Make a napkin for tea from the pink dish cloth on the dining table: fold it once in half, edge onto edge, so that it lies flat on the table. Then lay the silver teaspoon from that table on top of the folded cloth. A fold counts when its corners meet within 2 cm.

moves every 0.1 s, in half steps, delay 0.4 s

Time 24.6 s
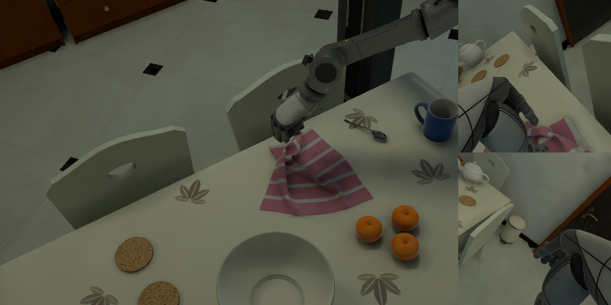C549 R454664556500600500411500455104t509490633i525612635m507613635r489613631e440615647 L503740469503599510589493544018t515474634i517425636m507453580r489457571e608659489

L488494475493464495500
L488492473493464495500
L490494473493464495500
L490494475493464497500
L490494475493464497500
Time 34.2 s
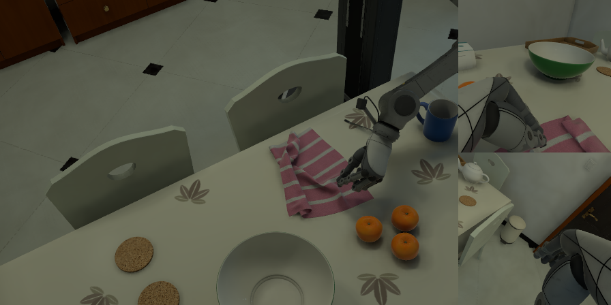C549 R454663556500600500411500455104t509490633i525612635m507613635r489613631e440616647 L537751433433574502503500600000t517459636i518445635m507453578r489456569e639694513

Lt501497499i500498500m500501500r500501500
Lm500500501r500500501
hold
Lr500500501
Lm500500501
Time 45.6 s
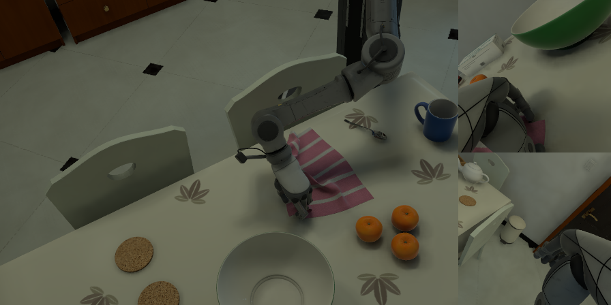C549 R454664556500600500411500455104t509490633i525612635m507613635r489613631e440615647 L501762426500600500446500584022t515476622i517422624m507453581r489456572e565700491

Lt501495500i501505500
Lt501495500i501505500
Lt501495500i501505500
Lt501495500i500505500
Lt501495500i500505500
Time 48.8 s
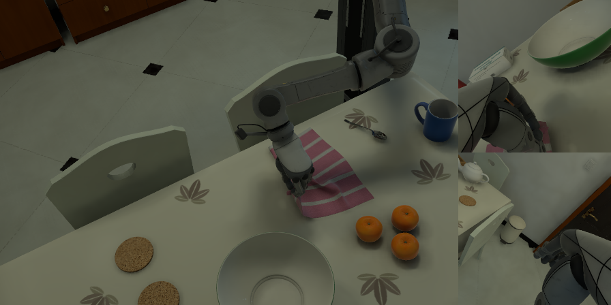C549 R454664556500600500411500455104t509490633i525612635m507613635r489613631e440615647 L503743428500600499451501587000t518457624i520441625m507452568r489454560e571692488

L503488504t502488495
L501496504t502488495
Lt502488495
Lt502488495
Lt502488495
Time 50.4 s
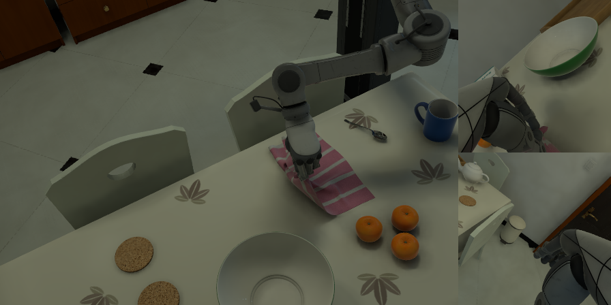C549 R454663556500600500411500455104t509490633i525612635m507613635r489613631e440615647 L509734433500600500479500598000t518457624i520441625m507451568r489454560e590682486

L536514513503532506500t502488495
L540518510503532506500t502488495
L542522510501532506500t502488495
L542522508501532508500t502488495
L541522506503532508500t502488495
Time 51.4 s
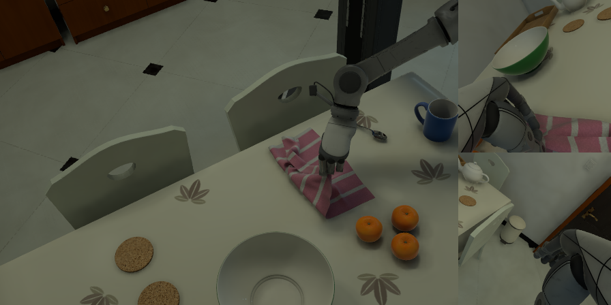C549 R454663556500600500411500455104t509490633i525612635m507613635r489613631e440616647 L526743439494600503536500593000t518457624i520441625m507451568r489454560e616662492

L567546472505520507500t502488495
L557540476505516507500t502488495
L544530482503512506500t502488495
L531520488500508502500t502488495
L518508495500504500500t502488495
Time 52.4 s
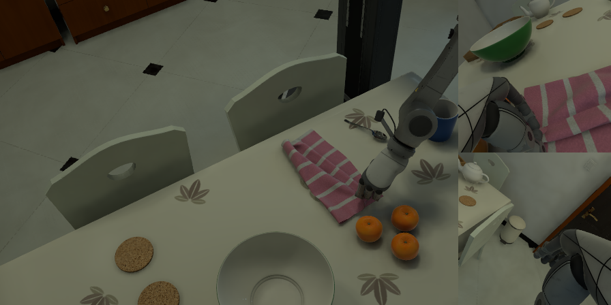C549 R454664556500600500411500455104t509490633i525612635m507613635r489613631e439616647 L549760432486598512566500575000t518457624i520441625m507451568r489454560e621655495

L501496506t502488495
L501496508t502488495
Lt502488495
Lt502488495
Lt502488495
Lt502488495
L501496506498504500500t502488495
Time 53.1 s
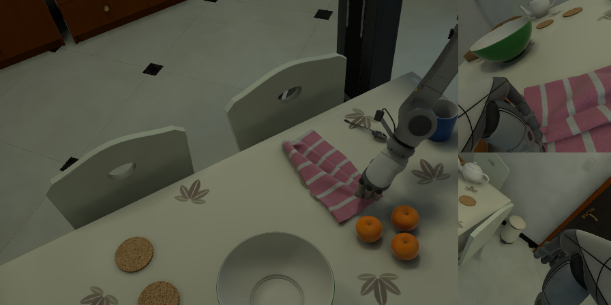C549 R454664556500600500411500455104t509490633i525612635m507613635r489613631e440616647 L549760432487598511566500575000t518457624i520441625m507451568r489454560e621655495

L501492506496510501500t502488495
L503488508492516501500t502488495
L503484508488522504500t502488495
L505484509486524502500t502488495
L505484509486526502500t502488495
L505484509488526504500t502488495
L503482508488526504500t502488495
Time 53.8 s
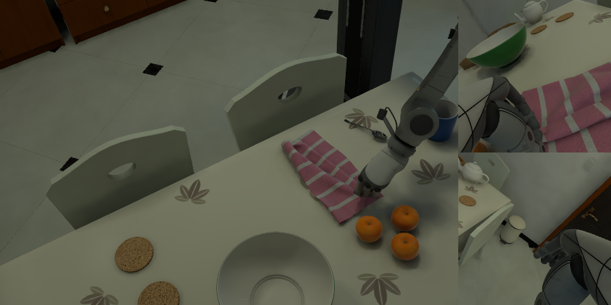C549 R454664556500600500411500455104t509490633i525612635m507613635r489613631e440616647 L549759433487599508572504569000t518457624i520441625m507451568r489454560e621655495

L503482510486526502500t502488495
L503482510486526502500t502488495
L505484509488526504500t502488495
L507484509488528504500t502488495
L509492507488528502500t502488495
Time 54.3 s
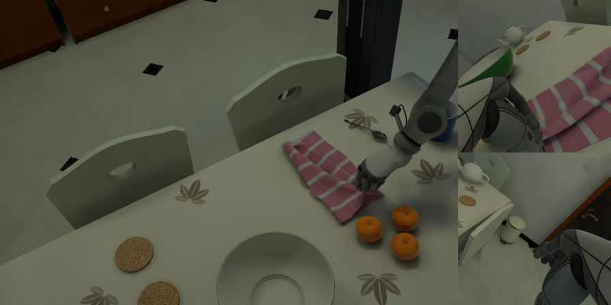C549 R454664556500600500411500455104t509490633i525612635m507613635r489613631e439616647 L549755433486599499587513548000t518457624i520441625m507451568r489454560e622653496

L511500505490528501500t502488495
L512506502490528501500t502488495
L514512500492528501500t502488495
L516516500492528501500t502488495
L516518500492528501500t502488495
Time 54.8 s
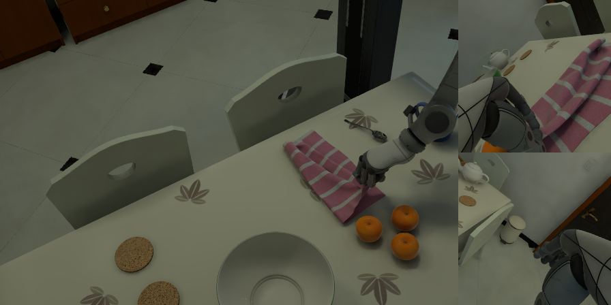C549 R454664556500600500411500455104t509490633i525612635m507613635r489613631e440616647 L550752434483598492596519523000t518457624i520441625m507451568r489454560e622651496

L514518500494526501500t502488495
L512514502494526501500t502488495
L512512502494522501500t502488495
L510510501496516501500t502488495
L506504501498510500500t502488495
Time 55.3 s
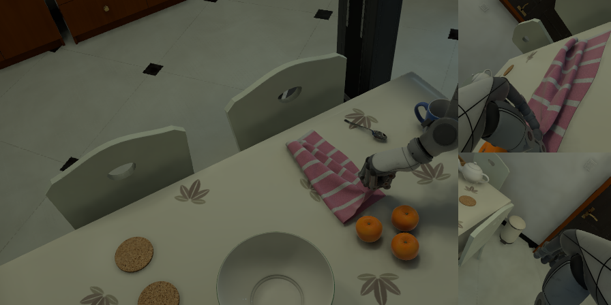C549 R454664556500600500411500455104t509490633i525612635m507613635r489613631e439616647 L554757433479597489598521495000t518457623i520441625m507451568r489454560e622659495

Lt502488495
Lt502488495
Lt502488495
Lt502488495
L500496502t502488495
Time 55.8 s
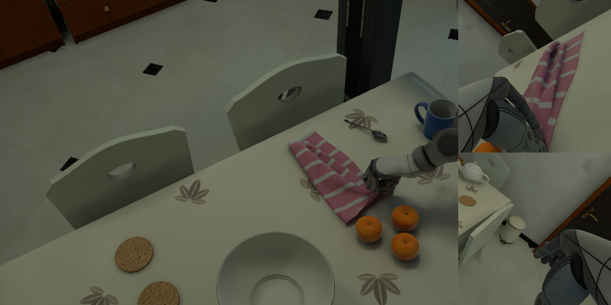C549 R454664556500600500411500455104t509490633i525612635m507613635r489613631e439616647 L556760433477597489596521479000t518457623i520441625m507451568r489454560e620666494

Lt502488495
L501498504t501494496i501507495m500501503r500501502
L501500504t499503498i499497497m500501506r500503506
Lt499510499i499491499m500502508r500501508
Lt498511500i499490500m500500509r500500507
Lr500500506
Lt500503500m500500502r500501503
Lm499500502
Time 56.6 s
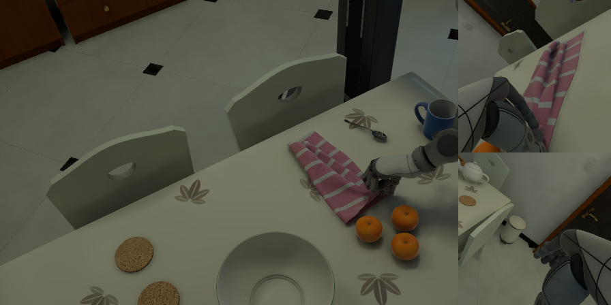C549 R454664556500600500411500455104t509490633i525612635m507613635r489613631e439616647 L556761433477597489596521479000t518458622i519440623m507453572r489456564e620667494

Li500501500
L502496502m500500501
L502496500
hold
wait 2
L505498493501498496500
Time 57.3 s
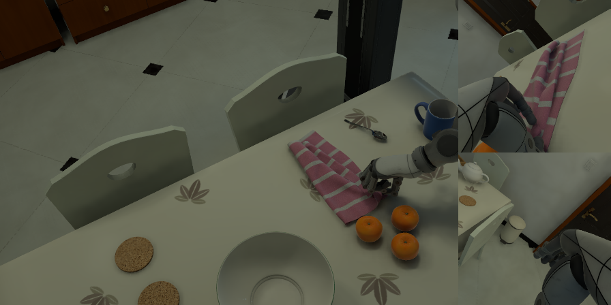C549 R454664556500600500411500455104t509490633i525612635m507613635r489613631e439616647 L556760432477597489596521479009t517468622i518431624m507453580r489456571e620667494

L508494483505496489500
L507480475508492487500
L505462477510488486500
L492436497507482493500
L475418522504476499500
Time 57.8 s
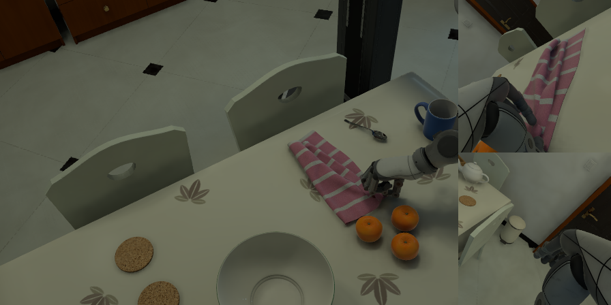C549 R454663556500600500411500455104t509490633i525612635m507613635r489613631e439616647 L557761431479597490596518481009t517467622i518432624m507453580r489456571e619667494

L457434553503472504500
L446464572501470506500
L449486570501472504500
L460492560502478502500
L465492553502482502500
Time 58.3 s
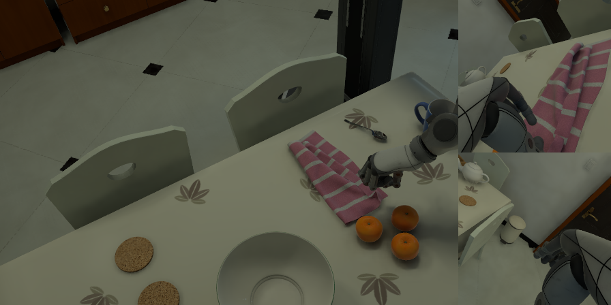C549 R454664556500600500411500455104t509490633i525612635m507613635r489613631e439616647 L554747430487599494599513498009t517467622i518432624m507453580r489456571e617655493

L470492547500482502500
L478494542500484502500
L481496539500488500500
L480496533500490500500
L479494535502490500500
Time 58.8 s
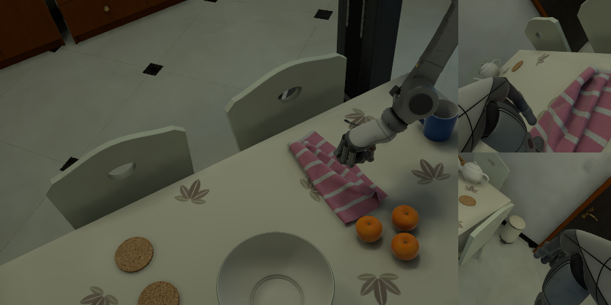C549 R454664556500600500411500455104t509490633i525612635m507613635r489613631e440616647 L540743446485599492596516522009t517467622i518432624m507453580r489456571e613632496

L479494535502490500500
L473494540502486502500
L468498547502482502500
L467500551502480502500
L465506553502480502500
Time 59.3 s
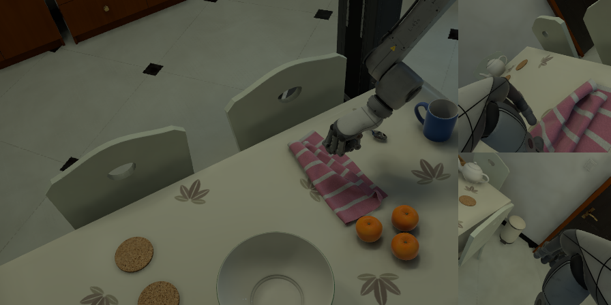C549 R454664556500600500411500455104t509490633i525612635m507613635r489613631e440616647 L535743455485598491593517531009t517467622i518432624m507453580r489456571e610629497

L462514556502476502500e382480497
L464522556502476502500e351484503
L470524547502480500500e348494512
L480518533502486500500e373500516
L490506518e431504510
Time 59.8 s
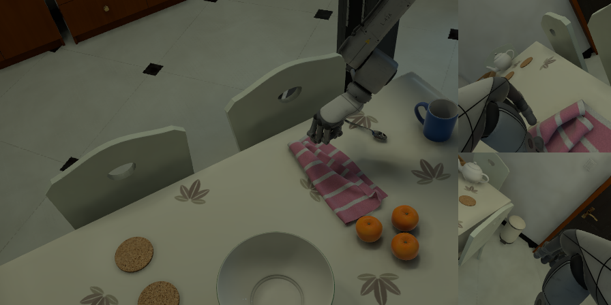C549 R454663556500600500411500455104t509490633i525612635m507613635r489613631e440616647 L525745468485598490585518550009t517467622i518432624m507453580r489456571e587620495

Le476502503
hold
hold
hold
hold
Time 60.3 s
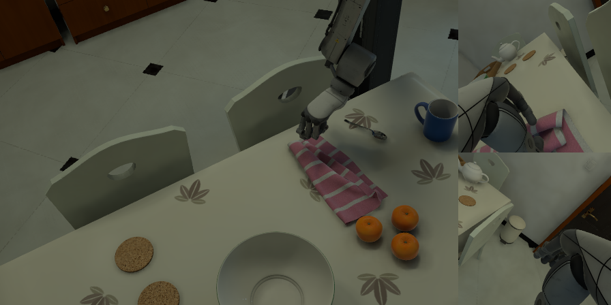C549 R454664556500600500411500455104t509490633i525612635m507613635r489613631e440615647 L520749476486598490579517559009t517467622i518432624m507453580r489456571e562619498

hold
L500498500
hold
hold
hold
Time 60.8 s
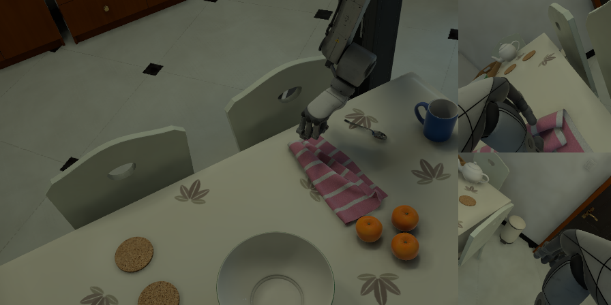C549 R454664556500600500411500455104t509490633i525612635m507613635r489613631e440616647 L520749475486598490579517559009t517467622i518432624m507453580r489456571e562619498

L501496504
L499494504500502502500
L497492505505504503500e506500499
L493488507509506507500e514498498
L491484509513508508500e526498496
L492482513515510508500e536494497
L490480516520512509500e546496495
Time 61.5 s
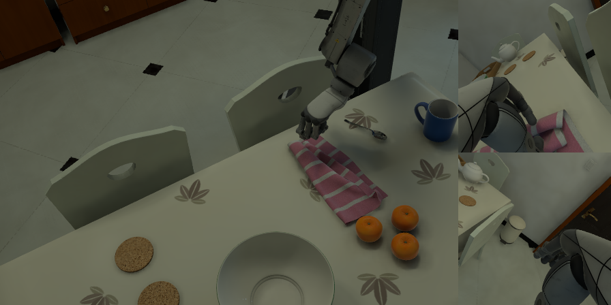C549 R454664556500600500411500455104t509490633i525612635m507613635r489613631e440615647 L519749475485598490579518559009t517467622i518432624m507453580r489456571e562619498

L493478519521514509500e554498494
L499476522523516505500e562502493
L506478525523518503500e570504494
L512480525522518499500e574512494
L520486525521518495500e578520495
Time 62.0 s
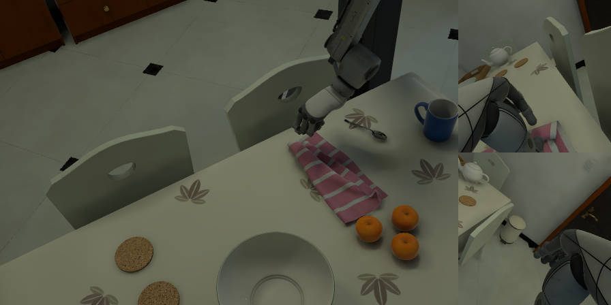C549 R454664556500600500411500455104t509490633i525612635m507613635r489613631e440616647 L516746478478598505583516554009t517467622i518432624m507453580r489456571e570617497

L525490523517516490500e580530495
L529498518512512486500e582536494
L528502512506510485500e582544496
L527508504499506482500e580554495
L524514499493502483500e574560494
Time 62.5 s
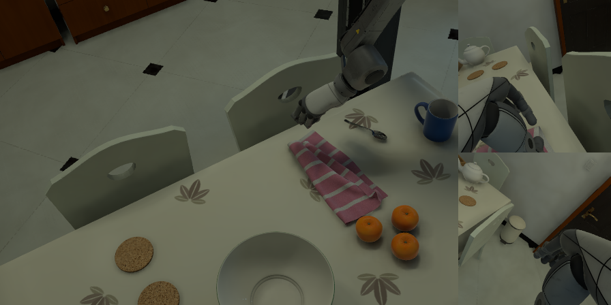C549 R454664556500600500411500455104t509490633i525612635m507613635r489613631e440616647 L518741485481594528590506542009t517467622i518432624m507453580r489456571e588618497

L517514493488498486500e564564497
L510512488482494488500
L504510483479490491500e548564499
L495506480477488495500e538566499
L487502478476486499500e528566498
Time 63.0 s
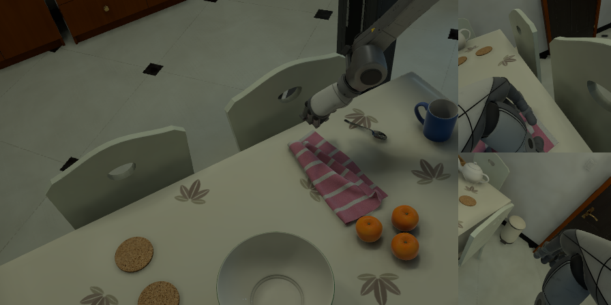C549 R454664556500600500411500455104t509490633i525612635m507613635r489613631e440616647 L526743487498594533593489535009t517467622i518432624m507453580r489456571e608629496

L481498479477484505500e522562499
L477492481477484509500e516562500
L477488483479486509500e510552499
L478488487481488511500e506548499
L480488491485490510500e504540499
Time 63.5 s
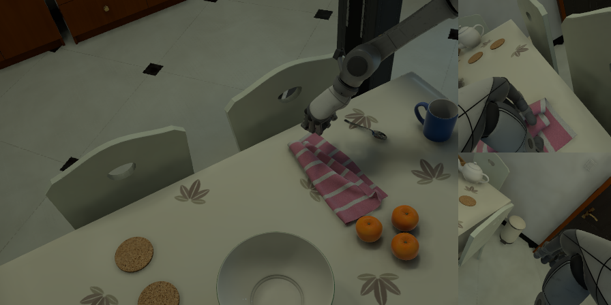C549 R454663556500600500411500455104t509490633i525612635m507613635r489613631e440616647 L525747480503599515588490546009t517467622i518432624m507453580r489456571e619645496

L485490494489492508500e504534499
L490492497493494505500e500522498
L496494501
L498496502498500502500
L500498502
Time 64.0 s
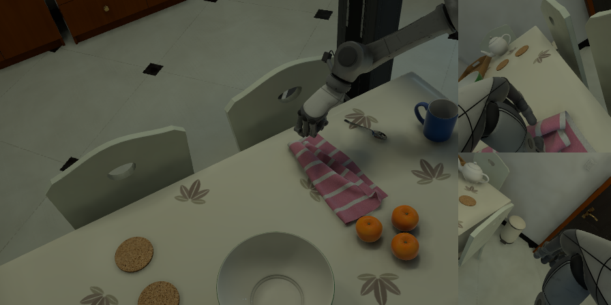C549 R454664556500600500411500455104t509490633i525612635m507613635r489613631e440616647 L519745475494600497581506558009t517467622i518432624m507453580r489456571e623658496

hold
hold
hold
hold
L505496503
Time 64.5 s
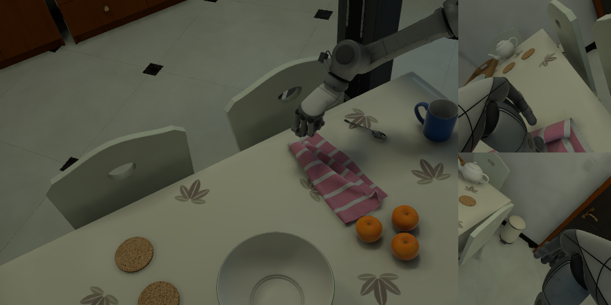C549 R454664556500600500411500455104t509490633i525612635m507613635r489613631e440616647 L517744474492599494580510560009t517467622i518432624m507453580r489456571e623661496

hold
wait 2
L509518505
L515538508
L515550508
L513552506
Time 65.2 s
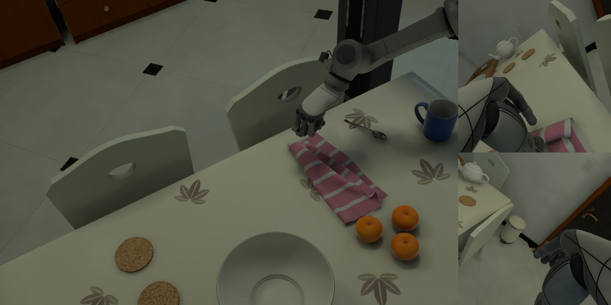C549 R454664556500600500411500455104t509490633i525612635m507613635r489613631e440616647 L517744474492599494580511559009t517467622i518432624m507453580r489456571e623660496

L509548505
L505542505
L503530504
L502520502
L501510504
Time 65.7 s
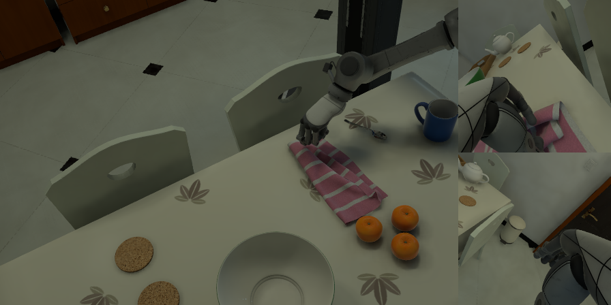C549 R454663556500600500411500455104t509490633i525612635m507613635r489613631e440616647 L520757475492599494580510560009t517467622i518432624m507453580r489456571e626674498

L500502502
hold
hold
Lt500499500i500502500
Lt501496500i501505500
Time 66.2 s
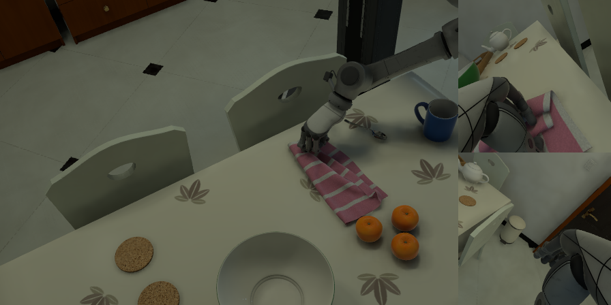C549 R454664556500600500411500455104t509490633i525612635m507613635r489613631e440616647 L520762475492599494580510559009t517467622i518432624m507453580r489456571e626680499

hold
Lt501496500i501505500
Lt501496500i500505500
Lt501496500i500505500
Lt501496500i500505500
Lt501496500i501505499
Lt501496500i501505499
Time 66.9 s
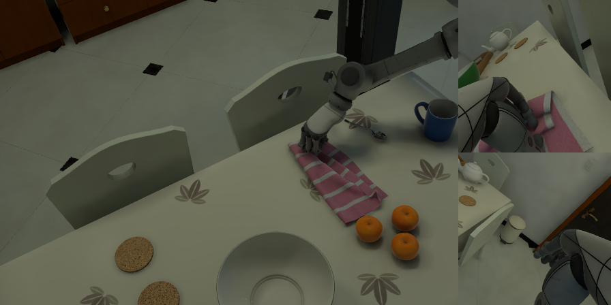C549 R454664556500600500411500455104t509490633i525612635m507613635r489613631e440616647 L520762475492599494580510560002t517463622i519437624m507453580r489456571e626680499

Lt501496500i501505499
Lt501495500
Lt500498499i500502498
Lt501494498i501506497m500500499r500500499
Lt501491496i501510494m500500496r500500497
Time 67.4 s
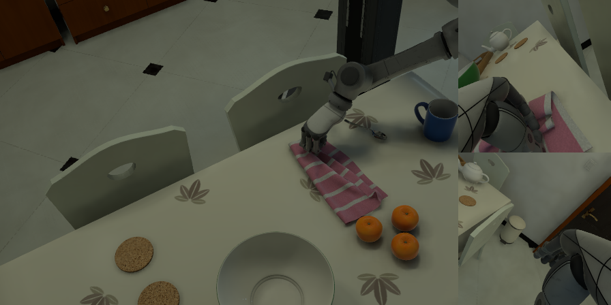C549 R454664556500600500411500455104t509490633i525612635m507613635r489613631e440616647 L520762475492599494580511560000t518459622i520443624m507453580r489456571e626680499

Lt501489496i502512494
Lt501489496m500500496r500500497
Lt501489496m500500497r500500497
Lt501489496m500500497r500500497
Lt501489496m500500497r500500497
L500494502t501489496m500500497r500499497
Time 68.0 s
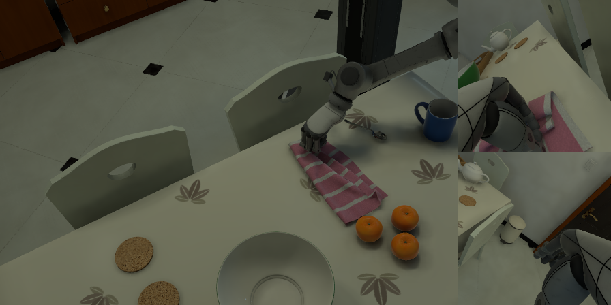C549 R454664556500600500411500455104t509490633i525612635m507613635r489613631e440616647 L520762475492599494580510560000t518458623i519443624m507453577r489456569e626680499

L500480502t501489496m500500497r500499497
L498462502t501489496m500500497r500499497
L494444501t501489496m500499497r500499498
L488434498t501489496e479432481
L479430495t501489496r500498499
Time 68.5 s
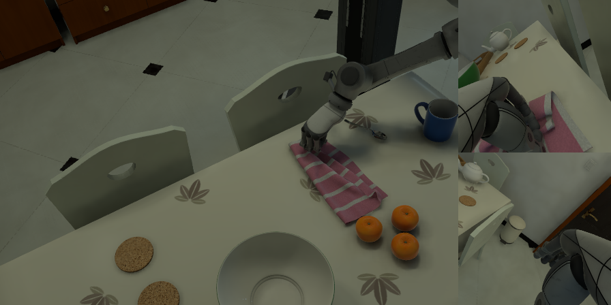C549 R454664556500600500411500455104t509490633i525612635m507613635r489613631e440616647 L520762475492599494580511559000t518458623i520443625m507453572r489456564e626680499

L475432492t501489496m500499499
L475442492t501489496
L477454491t501489496
L487474496t501489496
Lt501489496
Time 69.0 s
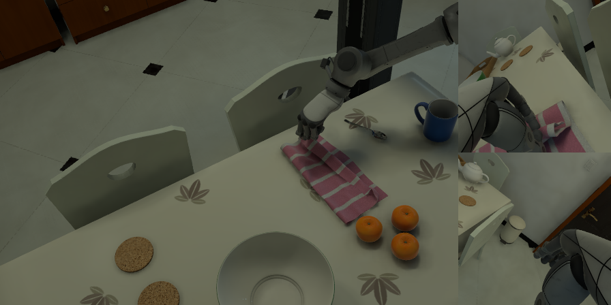C549 R454664556500600500411500455104t509490633i525612635m507613635r489613631e440616647 L517748474491599494580511560000t518458623i520443625m507452568r489454561e623665496

Lt501489496
Lt501490496
Lt501489496
Lt501489496
Lt501489496
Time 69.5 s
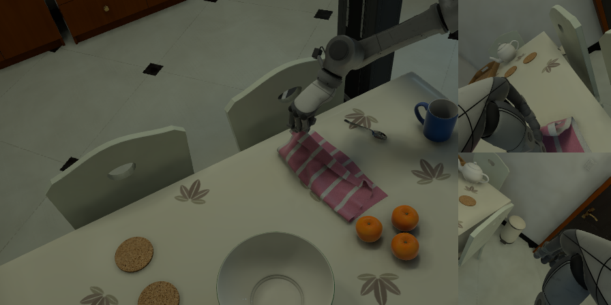C549 R454664556500600500411500455104t509490633i525612635m507613635r489613631e440616647 L512738472492599494580510560000t518458623i520443625m507451568r489453560e619657494

Lt501489496
Lt501489496
Lt501489496
Lt501489495
Lt501489495
Lt501489495
Lt501489496
Lt501489496
Lt501489496
Lt501489495
Lt501489495
Lt501489496
Lt501489496
Lt501489496
Lt501489495
Lt501489495
L494500499t501489496
L479506493502500498500t501489496
L464514485503500495500t501489496
L451520479t501489495
L449526481501500496500t501489495
L458534490503500495500t501489496
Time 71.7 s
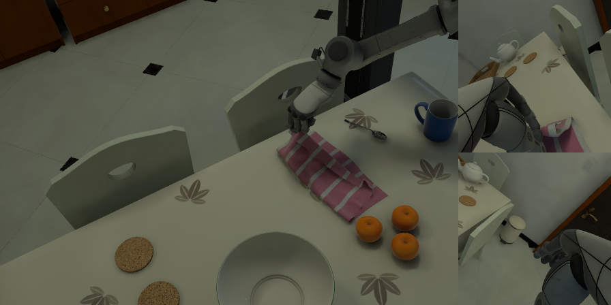C549 R454663556500600500411500455104t509490633i525612635m507613635r489613631e440616647 L511739471492599494580510560000t518457623i520443625m507451568r489453560e619658494

L482540503503500495500t501489496
L515544518501500496500t501489496
L536546525501500496500t501489495
L538544527502500498500t501489495
L532538524502498498500t501489496
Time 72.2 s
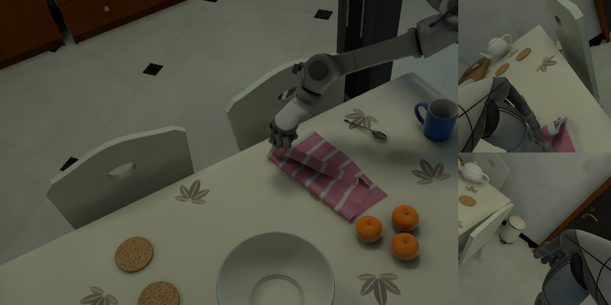C549 R454664556500600500411500455104t509490633i525612635m507613635r489613631e440616647 L500747467496600498580504560000t518457623i520443625m507451568r489453560e609673490

L525528519502498498500t501489496
L516516512502500498500t501489496
Lt501489496
L503500504t501489496
Lt501489495
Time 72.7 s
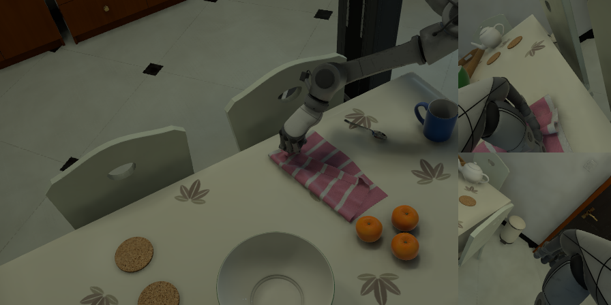C549 R454663556500600500411500455104t509490633i525612635m507613635r489613631e440616647 L508760473500600500580500560000t518457623i520443625m507451568r489453560e613680493

Lt501489495
Lt501490496
L500496502t501493496i501507495m500501502r500501502
L500494502t500501499i500498498m500501506r500501505
Lt499507499i499491499m499501507r500504508
Lt499508500i499490500r500503507
Lr500501506
Lm500500502
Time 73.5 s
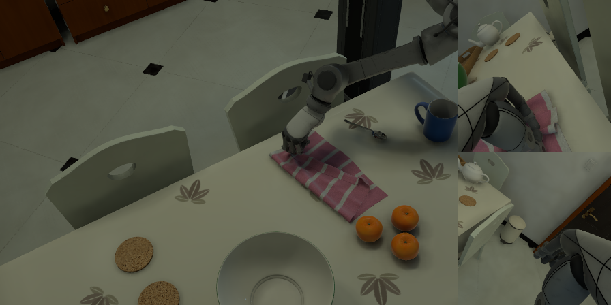C549 R454664556500600500411500455104t509490633i525612635m507613635r489613631e440616647 L509761474500600500580500560000t518458623i519443624m507452569r489454561e613680493

Lm500500502
L502486502t499503500i499497500m500500502
L503470504t499507500i499494500m500500502
L503454506500498500500t499507500i499493500m500500502
L501442506500492500500t499505500m500500502
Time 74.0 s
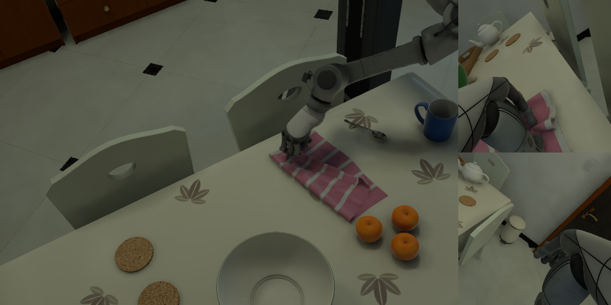C549 R454664556500600500411500455104t509490633i525612635m507613635r489613631e440616647 L509760474500600500580500560007t517466622i518432624m506453576r489456571e613680493

L497450507500484500500m500500502e491474493
L491474507500474500500m500500502e483510494
L487494508500468500500
L485500508500466500500
L485502508500466500500
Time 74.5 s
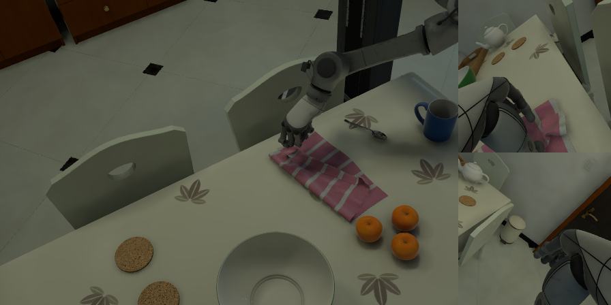C549 R454663556500600500411500455104t509490633i525612635m507613635r489613631e440616647 L509750474500600500577500563018t516473622i517425624m507453579r489456571e614673492

L487502510498466498500
L487502510498466498500
L485502510500468500500
L485502508500470500500
L489502508500472498500
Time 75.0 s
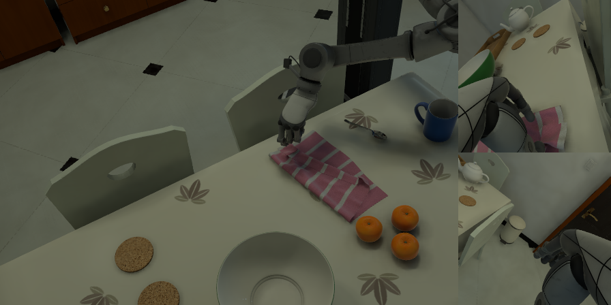C549 R454664556500600500411500455104t509490633i525612635m507613635r489613631e440616647 L505749476500600501555500584019t516473622i517424624m507453580r489456571e609681491

L491500507498478498500
L493498507498484500500
L497498505500490500500
hold
L500498502500498500500
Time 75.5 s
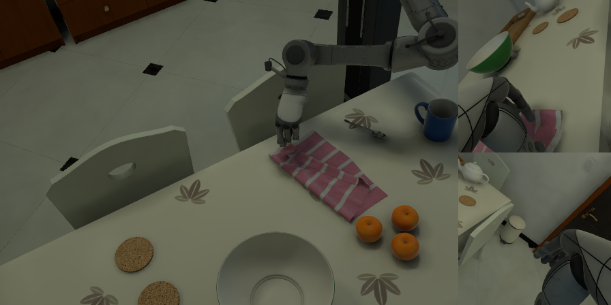C549 R454664556500600500411500455104t509490633i525612635m507613635r489613631e440616647 L501750477500600500528500596019t516473622i517424624m507453580r489456571e598695492

hold
hold
L495514497500508500500
L491530493500514500500e498506502
L491540495498512500500e496510503
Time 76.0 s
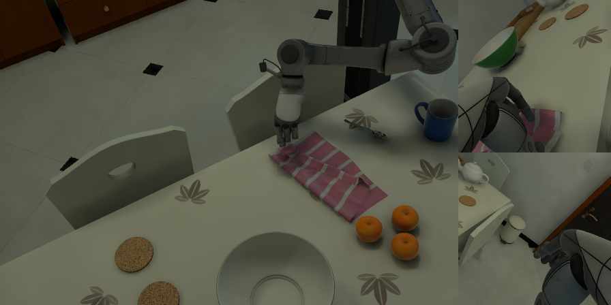C549 R454663556500600500411500455104t509490633i525612635m507613635r489613631e440616647 L501751478500600501523499597019t516473622i517424624m507453580r489456571e596697492

L494540499498508500500e497518507
L498534500e499520508
L500522502
L503512504
L502502502
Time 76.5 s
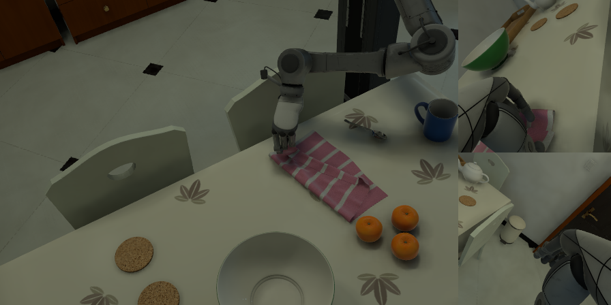C549 R454664556500600500411500455104t509490633i525612635m507613635r489613631e440616647 L499758476500600500530500595019t516473622i517424624m507453580r489456571e596698492

hold
hold
Lt500498500i500502500
Lt501495500i501506500
hold
Lt501495500i501506500
